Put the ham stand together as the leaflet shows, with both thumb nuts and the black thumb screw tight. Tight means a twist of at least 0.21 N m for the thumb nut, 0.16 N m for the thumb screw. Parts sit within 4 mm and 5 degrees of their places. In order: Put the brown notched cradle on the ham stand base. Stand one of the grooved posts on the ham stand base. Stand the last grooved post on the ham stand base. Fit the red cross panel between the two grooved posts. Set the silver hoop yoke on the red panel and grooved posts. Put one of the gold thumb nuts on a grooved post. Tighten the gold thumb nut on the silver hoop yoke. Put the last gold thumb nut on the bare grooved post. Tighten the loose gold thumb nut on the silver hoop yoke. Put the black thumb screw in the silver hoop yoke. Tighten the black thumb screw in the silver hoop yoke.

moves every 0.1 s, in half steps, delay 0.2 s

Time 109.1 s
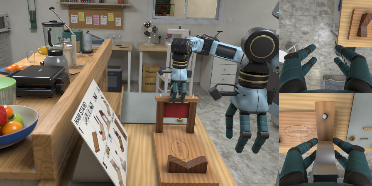C519 R545597522494600499501501600034t518475631i519525631m481525631r481475631e581548587 L564572389501600499496502600046t519531631i519469631m481469631r481531631e632552379

Rt500496500m500505500r500495500
hold
R501500502
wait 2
R503478503t500505500i500495500m500495500r500505500
R504454501
R503424503t500505500r500505500
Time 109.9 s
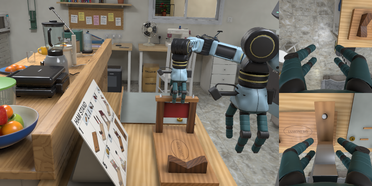C519 R545597522495600499501501600056t518464631i519536631m481536631r481464631e581548587 L564572389501600499496502600046t519531631i519469631m481469631r481531631e632552379

R503406503t500501500i500499500m500499500r500501500
R503394505t500506499i500491499m500491499r500510498
R502390507500496500500t500502500i500497500m500498500r500502500
R507382521500482500500t500506499i500491499m500491499r500510498e522434490
R515380542500466500500t500499501i500501501m500502501r500498501e536422506
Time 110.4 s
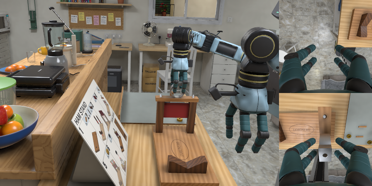C519 R545584523494600499501501600045t518470631i519531631m481531631r481470631e582542585 L564572389501600498496502600046t519531631i519469631m481469631r481531631e632552379

R528408583499448502500e554430551
R540450622500434500500e563464593
R544502644500424500500m500502500e562506619
R542548645501418498500e559542623
R537596619501414498500e550566610
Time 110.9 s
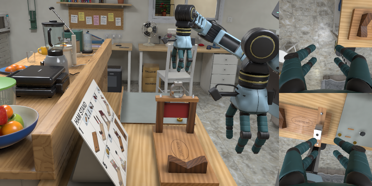C519 R548564533494600497477501597040t518472631i519528631m481528631r481472631e589530591 L564572389501600499496501600046t519531631i519469631m481469631r481531631e632552379

R531632588501410498500e541578589
R525658557501410498500e530580569
R519672537501412498500e521576550
R516676525500418500500e513576535
R513678520500424500500e509576526
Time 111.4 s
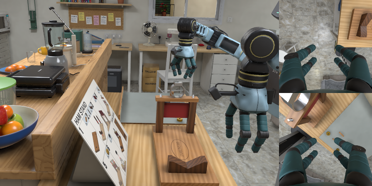C519 R552582555497600494427501569041t518471631i519528631m481529631r481471631e599541612 L564572389501600499496501600046t519531631i519469631m481469631r481531631e631552379

R510668517500438500500
R507656512500452500500
R504624507499470502500
R505592505
R503554503
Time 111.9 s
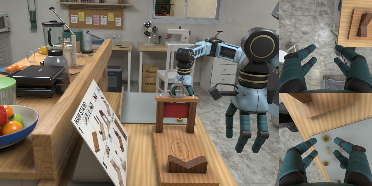C519 R552616559500600494404502526041t518471631i519528631m481529631r481471631e601555617 L564572389501600499496502600046t519531631i519469631m481469631r481531631e631552379

hold
hold
hold
hold
hold
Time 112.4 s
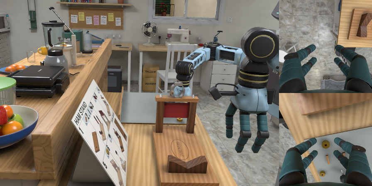C519 R553628559500600494402501520041t518471631i519528631m481529631r481471631e601560617 L564572389501600498496502600046t519531631i519469631m481469631r481531631e631552379

hold
hold
R501498498
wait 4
R503522503
R503542505
R503554505501500498500
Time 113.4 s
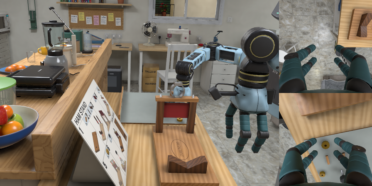C519 R552628559500600494402501520041t518471631i519528631m481529631r481471631e600560617 L564572389501600498496502600046t519531631i519469631m481469631r481531631e631552379

R501550504
R501540502
R503532503
hold
R504510501
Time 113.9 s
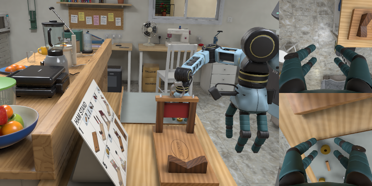C519 R552636559501600494402502520041t518471631i519528631m481529631r481471631e599563616 L563572389501600498496502600046t519531631i519469631m481469631r481531631e631552379

hold
hold
hold
Rt500506500i500495500m500494500r500506500
Rt500511500m500489500r500511500
Rt500506500i500495500r500506500
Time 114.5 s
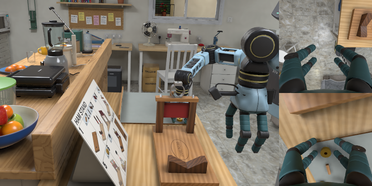C519 R553639559501600494402502520041t518471631i519528631m481529631r481471631e599564616 L564572389501600498496502600046t519531631i519469631m481469631r481531631e631552379

Rt500506500i500495500m500495500r500506500
Ri500495500m500497500r500503500
Rt500502499i500498499r500502499
Rt500504498i500495498m500493498r500507498
Rt501500500i500497500m500497500r500503500
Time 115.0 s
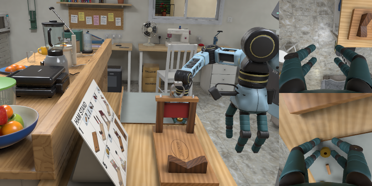C519 R553639559501600494402502520024t518481631i519522631m481521631r481479632e599564616 L564572389501600498496502600046t519531631i519469631m481469631r481531631e631552379

Rr500504500
Rm500497500
Rm500496499r500505499
hold
Rm500495499r500506498
hold
Rm500494498
Rr500507498
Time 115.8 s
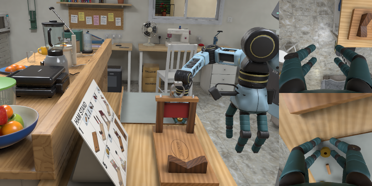C519 R553639559501600494402502520020t519482631i519518631m481520632r481480632e599564616 L564572389501600498496502600046t519531631i519469631m481469631r481531631e631552379

hold
R501494502m500493498
R501488502r500508498
R499476502
R502466501m500492498r500508497
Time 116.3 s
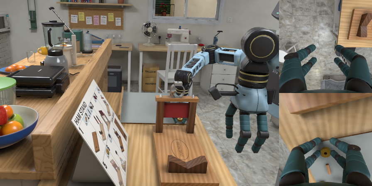C519 R553639559501600494402502520020t519482631i519518631m481520632r481480632e599564616 L564572389501600498496502600046t519531631i519469631m481469631r481531631e631552379

R502452501r500509497
R504446501
R504456501m500491497
Rr500509497
R501490502m500490497
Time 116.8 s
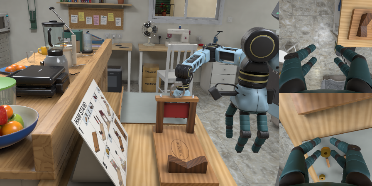C519 R553631559501600494402502520020t519482631i519518631m481520632r481481631e600562617 L564572389501600498496502600046t519531631i519469631m481469631r481531631e631552379

Rr500510497e500492500
Rm500490497
Rm500489497
hold
Rm500489496r500511497
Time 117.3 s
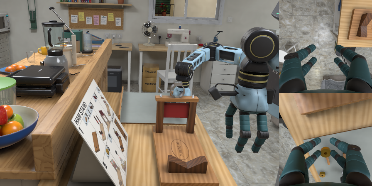C519 R553629560501600494402502520020t519482631i519518631m481520632r481481631e600560617 L564572389501600498496502600046t519531631i519469631m481469631r481531631e631552379

R500490500m500488496
R497460497500504500500r500511496
R493422494500510500500r500512496
R488380490499518502500m500488496
R487352488500524500500
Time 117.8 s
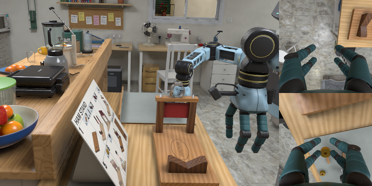C519 R552626559501600494402502521020t519482631i519518631m481519631r481480631e600559617 L564572389501600498496502600046t519531631i519469631m481469631r481531631e631552379

R485336481500530500500m500487496r500513496e484440477
R484332475500532500500e477434464
R476334460500534500500e467428449
R466342445500536500500m500487495
R444364420500538500500r500514495
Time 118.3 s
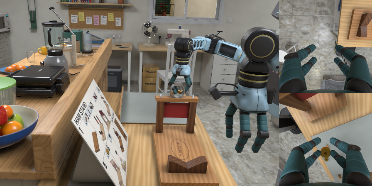C519 R549597556499600494407501538020t519482631i519518631m481519631r481480631e599550614 L564572389501600498496502600046t519531631i519469631m481469631r481531631e631552379

R425394398500538500500m500486495
R410432377502536501500
R403468364501534502500
R398498363501530502500m500486495r500515495
R404520375499526504500
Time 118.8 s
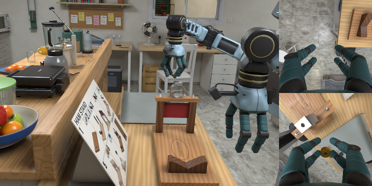C519 R537574539499600495420502559020t519482631i519518631m481519631r481481631e587538595 L564572389501600498496502600046t519531631i519469631m481469631r481531631e632552379

R433538412499518504500m500485495
R466546453
R488538482
Rr500516494
hold
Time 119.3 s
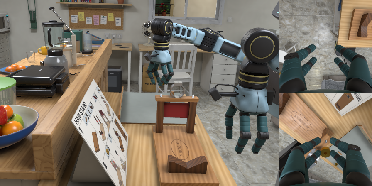C519 R523579519498600495429502570020t519482631i519518631m481519631r481481631e580539566 L563572389501600499496501600046t519531631i519469631m481469631r481531631e632552379

hold
Rm500484495
Rr500516494
Rr500517494
hold
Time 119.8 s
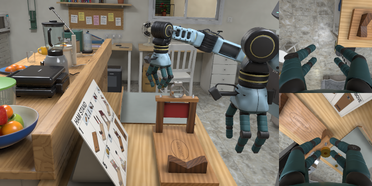C519 R522581519497600495429501570020t519482631i519518631m481519631r481481631e579540566 L564572389501600499496501600046t519531631i519469631m481469631r481531631e632552379

R503498505m500483494
R505498505
hold
Rr500517494
hold
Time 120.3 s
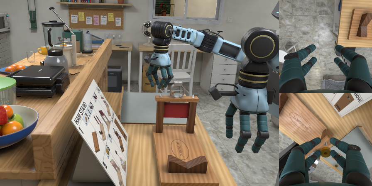C519 R522581519496600495429501570020t519482631i519518631m481519632r481481631e579540566 L564572389501600499496502600046t519531631i519469631m481469631r481531631e632552379

Rm500482493r500518493
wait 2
R501506502
R501516502500502500500
R502526501m500481493
R502530501r500519493
R502528499
